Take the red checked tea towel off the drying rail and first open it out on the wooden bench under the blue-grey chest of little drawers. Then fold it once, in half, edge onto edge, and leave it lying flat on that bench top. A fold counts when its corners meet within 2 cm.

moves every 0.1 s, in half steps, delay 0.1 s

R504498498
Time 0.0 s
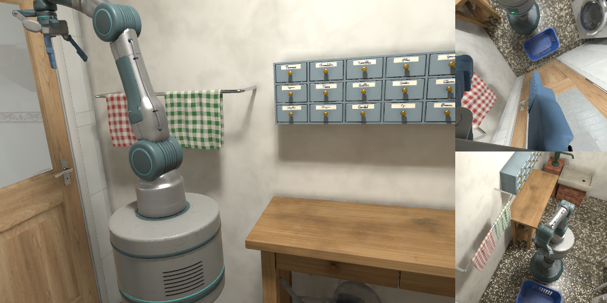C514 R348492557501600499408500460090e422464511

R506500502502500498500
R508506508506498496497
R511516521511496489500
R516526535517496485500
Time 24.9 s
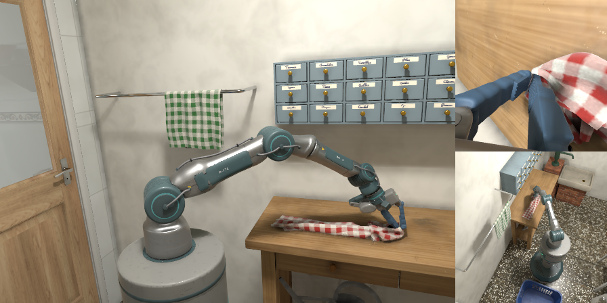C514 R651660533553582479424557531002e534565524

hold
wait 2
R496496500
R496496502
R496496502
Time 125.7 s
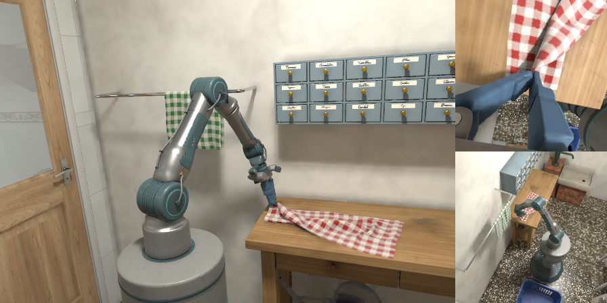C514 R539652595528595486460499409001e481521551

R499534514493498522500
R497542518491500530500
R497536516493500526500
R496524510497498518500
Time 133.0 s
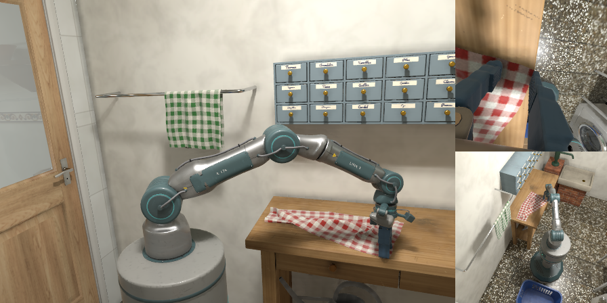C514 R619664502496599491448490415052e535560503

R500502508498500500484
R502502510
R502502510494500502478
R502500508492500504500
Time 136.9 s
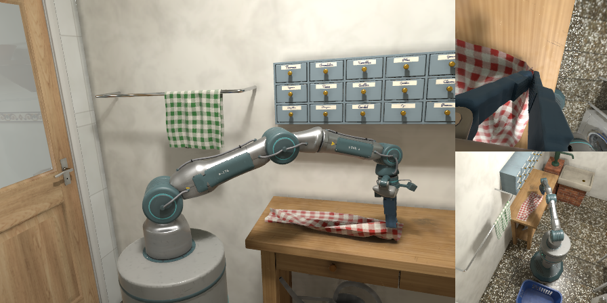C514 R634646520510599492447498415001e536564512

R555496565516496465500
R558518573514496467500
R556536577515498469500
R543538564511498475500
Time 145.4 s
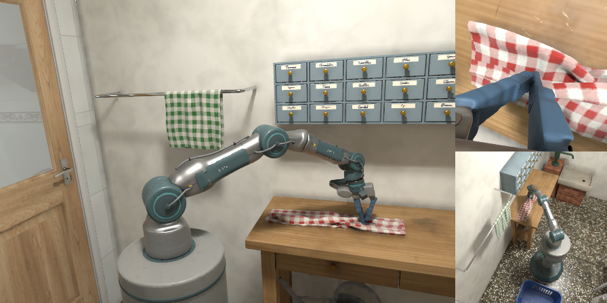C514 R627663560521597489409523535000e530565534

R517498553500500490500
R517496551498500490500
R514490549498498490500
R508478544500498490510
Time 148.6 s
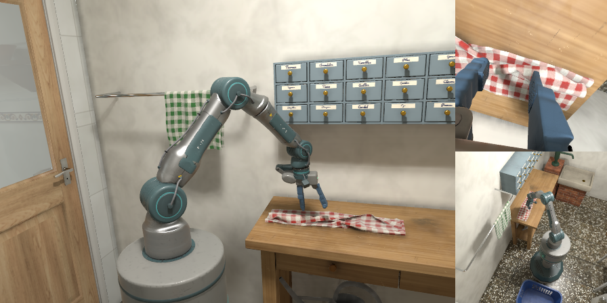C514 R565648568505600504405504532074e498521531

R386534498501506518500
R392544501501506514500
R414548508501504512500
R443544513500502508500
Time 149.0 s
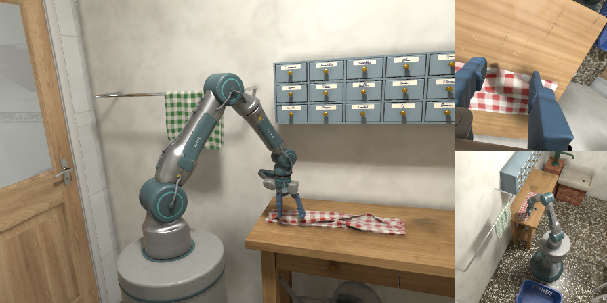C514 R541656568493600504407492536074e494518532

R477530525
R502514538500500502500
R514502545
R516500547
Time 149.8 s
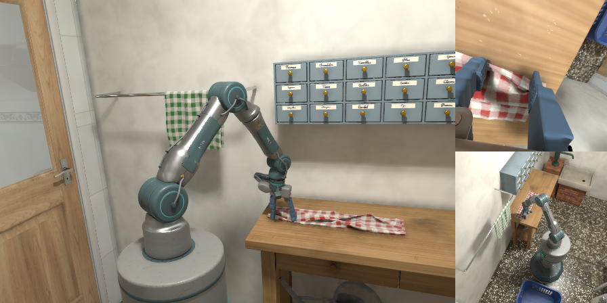C514 R539663584490599504408489537074e497526543

R516498547
R516498545
R516498547
R514498545
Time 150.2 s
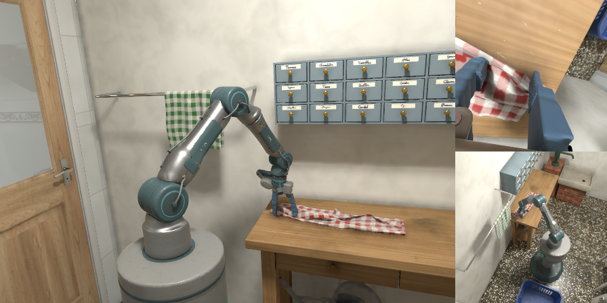C514 R542663594490599504408489536074e498531548

R514498547
R514492543502500500497
R517470529502500498497
R520450507500498494488
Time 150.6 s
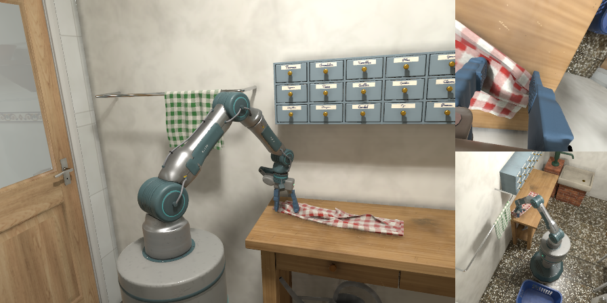C514 R545663604489599504408489536074e500536553

R536440466499496482500
R553444429499492472489
R562446409498490468500
R562448409496490468491
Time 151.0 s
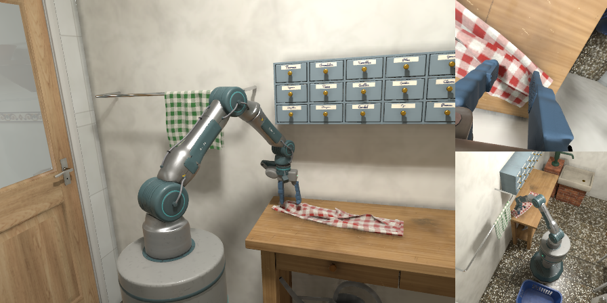C514 R553653599501600503406500533051e497529548

R558452417497492470500
R550458427497492472500
R535468446497494480500
R522478465497498486500
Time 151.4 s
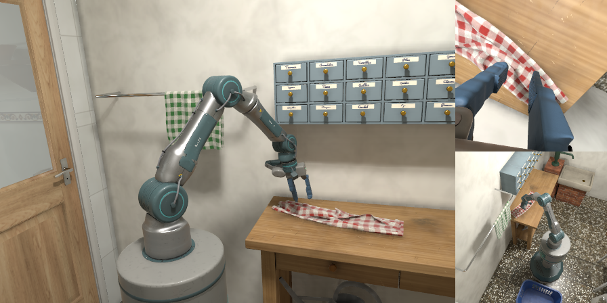C514 R565643582522598503406520527042e492519537

R511490481
R504496492498500498497
hold
R498498498
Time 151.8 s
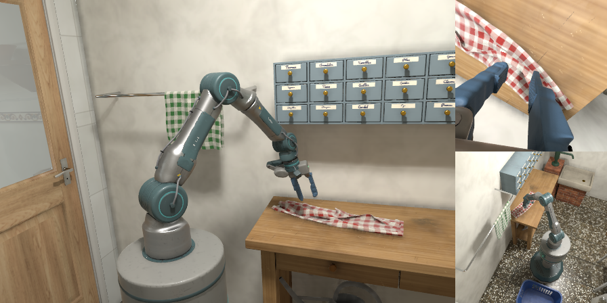C514 R569641578527596502407526526042e491517534

hold
hold
hold
R485510513500502504492
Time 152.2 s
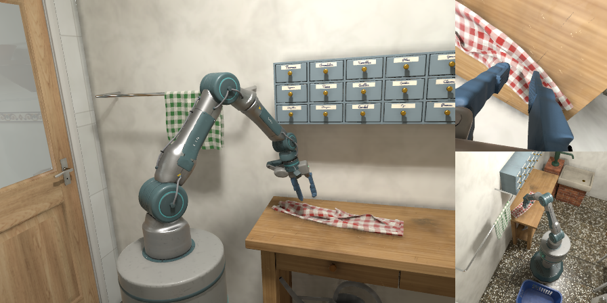C514 R569641578527596501407526526039e491517535

R467524530498504510475
R448542549499506516500
R437554559499508522483
R435558561497510522500
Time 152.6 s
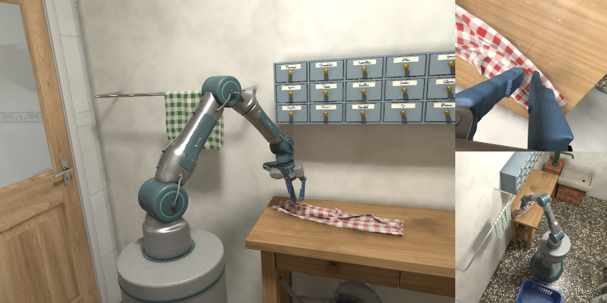C514 R561648585519598499406518529010e492520539

R443556557497508520500
R462550540501504514500
R481544523502502506500
R493534510
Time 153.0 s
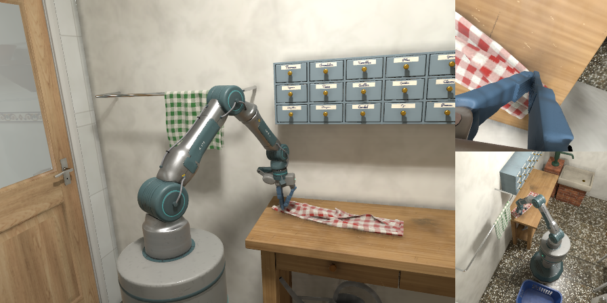C514 R551660596507600497406508533000e495529550

R496522506
R496510496
R491502484
R486498467
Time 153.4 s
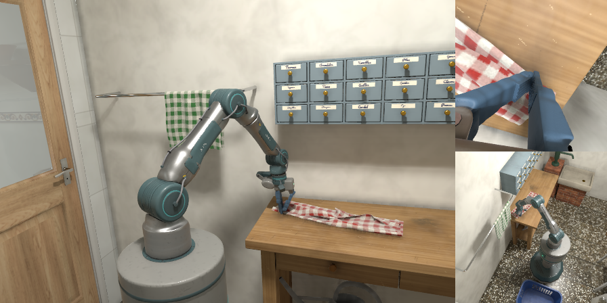C514 R550664597507600497406507533000e497532552

R482496455
R477496445
R475498443
R475498441
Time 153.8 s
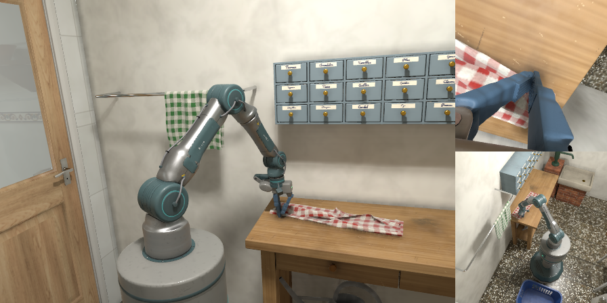C514 R546664588507600498406507533000e495528548

R475498443
R475498445
R477498449
R484498461
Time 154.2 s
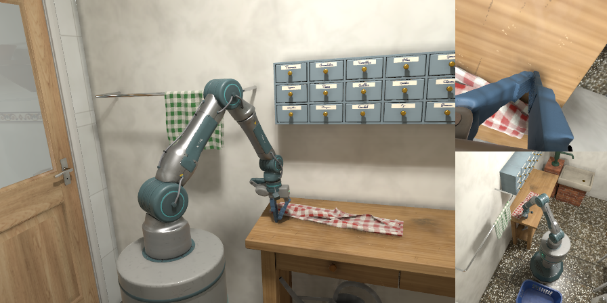C514 R541664576507600498406507533000e493523542

R491494476
R495480486
R502462490498500500521
R517434481500496502500
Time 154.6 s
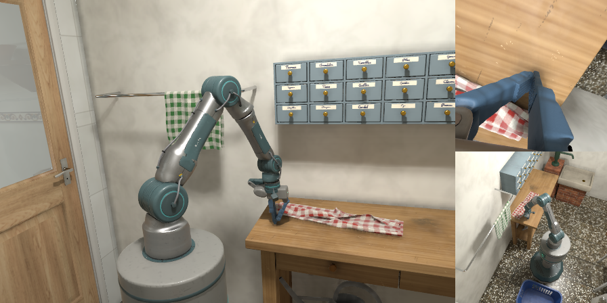C514 R539662572507600498406507533000e492520539

R533414472502494502540
R546406464502492502540
R548414462500490502540
R539434470500492502520
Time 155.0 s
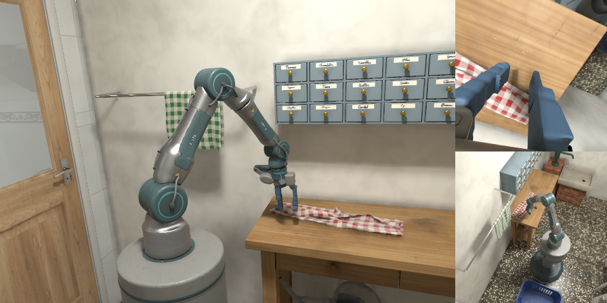C514 R547645566506600499404506529046e487513530

R525454479500494500500
R509478488
R504492496
R500498500500500500500
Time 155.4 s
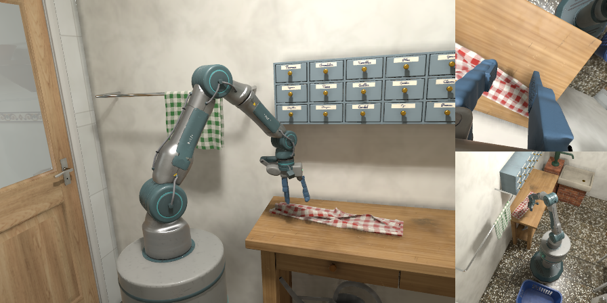C514 R552637563506600500403505525059e485511525

hold
hold
R506510506500506502492
R519526517500512502470
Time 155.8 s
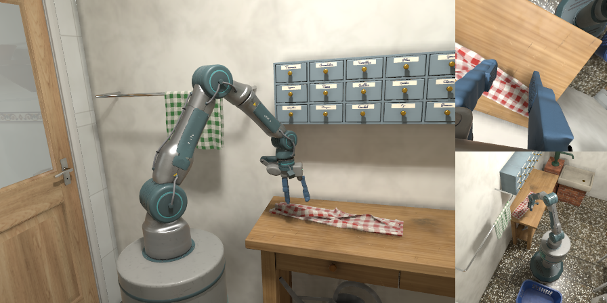C514 R552637563505600500403505525059e486511526

R536548534498522504500
R548564548498528506460
R557574553498532506467
R554574549498532506481
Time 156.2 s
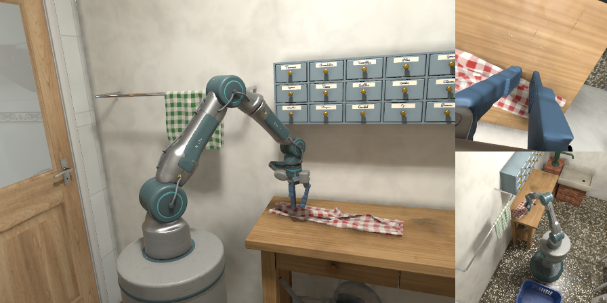C514 R560648571501600497409502541013e496520533

R538564536500526502500
R521552521502516500500
R508532508
R504518502
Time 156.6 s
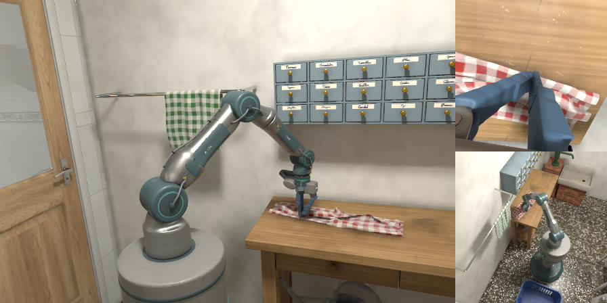C514 R568662578498600497417500555000e507534541

R504506506
R509500516
R517496527
R526496537
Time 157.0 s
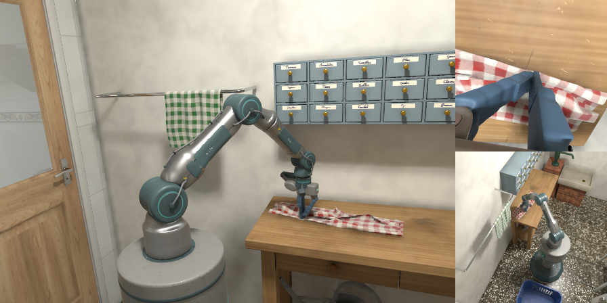C514 R569663581498600497417500555000e509537543

R530498543
R530498543
R528498543
R528496543
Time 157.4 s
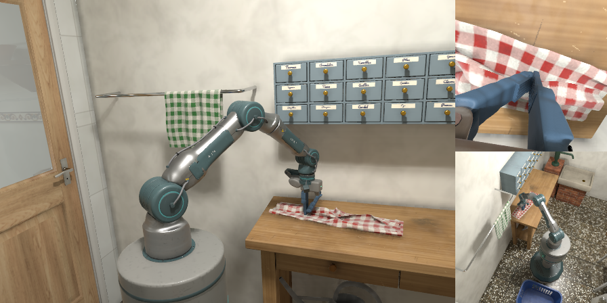C514 R576663590498600497417500555000e512543547

R528496543
R528498543
R528498543
R526492537500500498512
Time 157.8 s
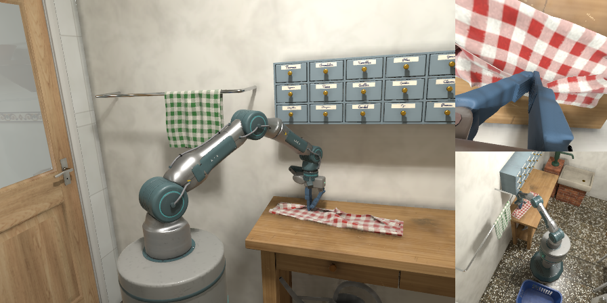C514 R582663600498600497417500555000e515552552

R504466508502496494500
R481440475502492490536
R459430444503486482500
R444442425503482478530
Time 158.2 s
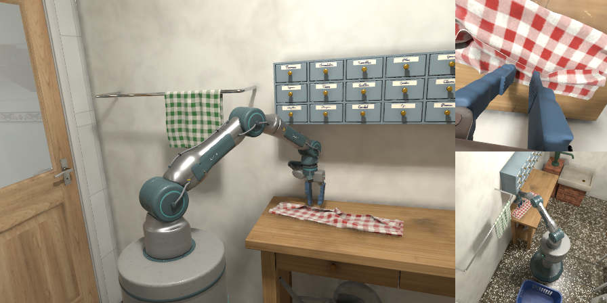C514 R582656600503600497415504552036e513550552

R438450417501480476500
R440452421501482478520
R451462436501486484500
R466474456499490488500
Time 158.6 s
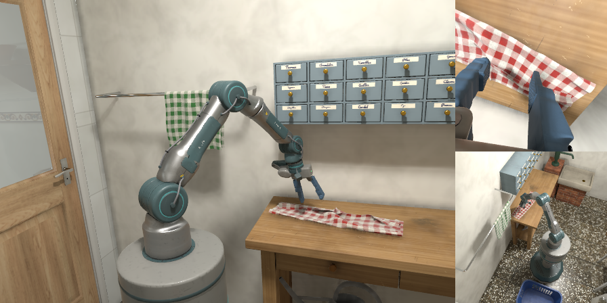C514 R569645584521598501410519540070e497525540

R483486477
hold
hold
hold
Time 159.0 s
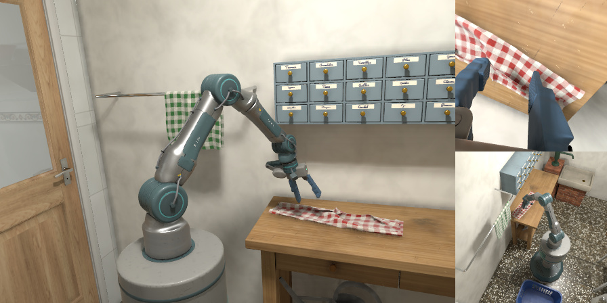C514 R566643580525597501410522537070e492518536

R485508511500504506500
R469520530503508514503
R450536550505512524500
R437546565506518532500
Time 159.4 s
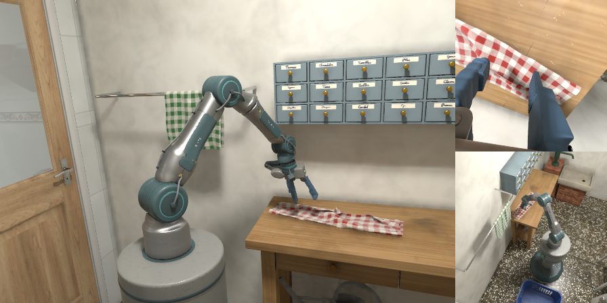C514 R562646584518598501410516541073e493520538

R427550572508520534500
R431550571508518534500
R449546555507514526500
R470542534505508516500
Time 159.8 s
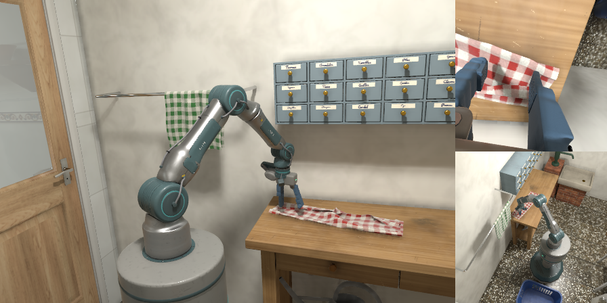C514 R548657599495600504415494553073e497529547

R485532515
R496520506
R504508508
R509500512
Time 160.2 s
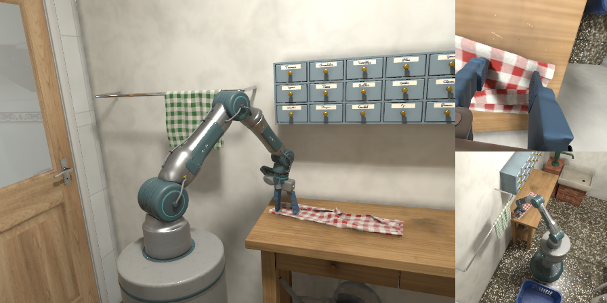C514 R546664603491599506417489555073e500534552

R513498521
R519498529
R524498535
R526496537
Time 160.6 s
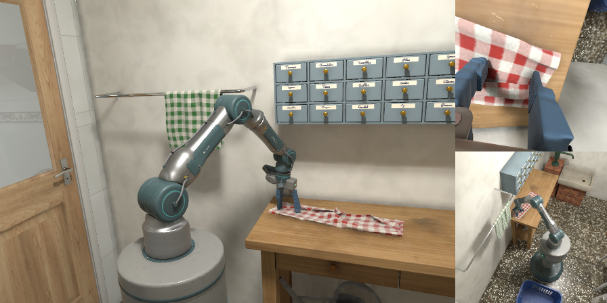C514 R549664608491599506417489555073e501538554

R524496537
R524496537
R524498537
R524496535502502498500
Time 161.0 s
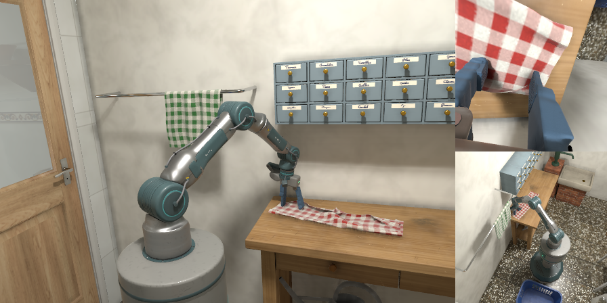C514 R555664617491599506417489555073e504544558

R519484525505502488500
R513470511511500475500
R505464486512498467500
R502466462512496463500
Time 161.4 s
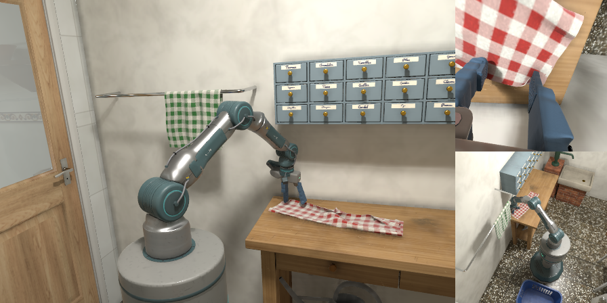C514 R559661621502599510416496555073e502544559

R499468440504494468500
R498470424497492476500
R501472406487490487500
R503470390480488493506
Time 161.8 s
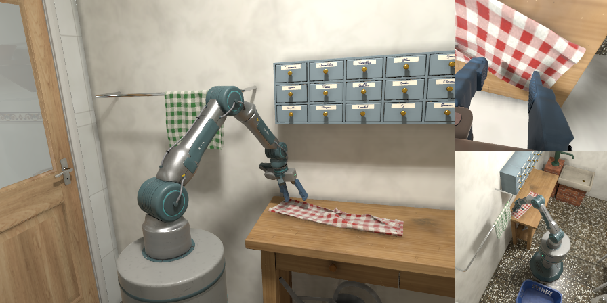C514 R559655608522597513414513550073e494529551

R508462387480486499500
R513452391484488505509
R515448395486488507500
R513450401488488507500
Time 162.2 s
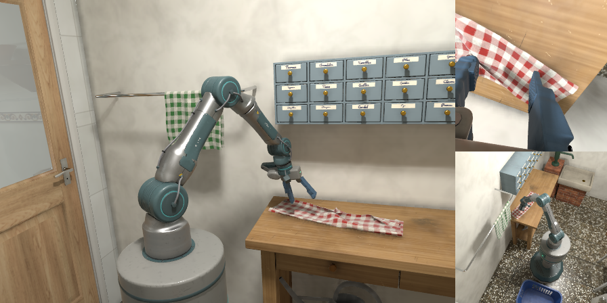C514 R561646585521598504410518540084e492521540

R510460423490492506500
R508472450494496504500
R505486476496498502500
hold
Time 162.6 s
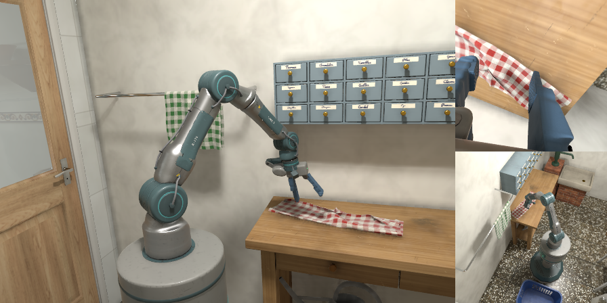C514 R563639572518598500407517534084e490515531

hold
hold
R493506514500502502491
R488516533500506504465
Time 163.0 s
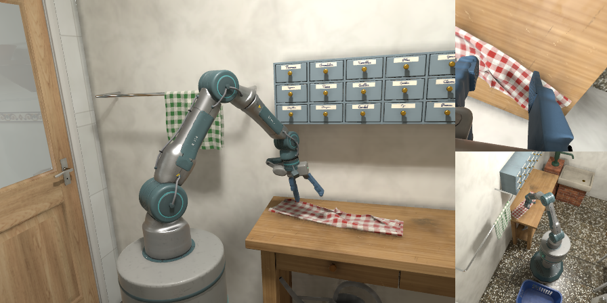C514 R563639572517598499407517534084e490515531

R481532561500514506500
R474544583502518508460
R471550594502520510473
R471550594504520510466
